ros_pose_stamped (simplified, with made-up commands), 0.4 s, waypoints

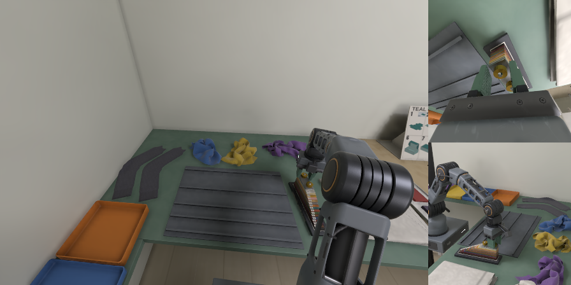R 545 -161 102, 0 0 -100, -25 -97 0, 37. Base. Camera 27 176 628, 80 9 -60, 11 -99 0
pose: {position: {x: 0.5450, y: -0.1613, z: 0.1024}, orientation: {x: -0.992, y: 0.126, z: 0.000, w: 0.001}}
gripper: {position: 0.0367}
base: {forward: 0.0000, left: 0.0000, turn_left: 0.000}

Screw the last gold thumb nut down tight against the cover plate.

pose: {position: {x: 0.5417, y: -0.1632, z: 0.1023}, orientation: {x: -0.995, y: 0.097, z: 0.000, w: 0.002}}
